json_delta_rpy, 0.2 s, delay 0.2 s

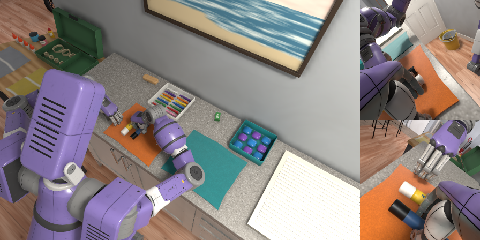R 479 30 23, 0 0 -100, 18 98 0, 23, tips 15 28 124, 20 66 125, 4 65 125, -12 64 122. L 450 172 47, 0 -3 -100, 19 98 -3, 38, tips 15 -20 124, 21 -73 125, 4 -73 126, -12 -73 122. Base. Camera -25 -421 1013, 53 25 -81, 43 -90 1

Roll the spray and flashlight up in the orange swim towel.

{"right": {"grip": 0.09, "thumb": {"thumb_x": 0.0, "thumb_y": -6.8, "thumb_z": 1.5}, "index": {"index_x": -0.7, "index_y": 4.8, "index_z": 0.8}, "middle": {"middle_x": -0.1, "middle_y": 2.1, "middle_z": 0.6}, "ring": {"ring_x": 0.3, "ring_y": 1.5, "ring_z": 0.7}}, "left": {"position": {"x": 0.0, "y": 0.0, "z": -8.7}}}
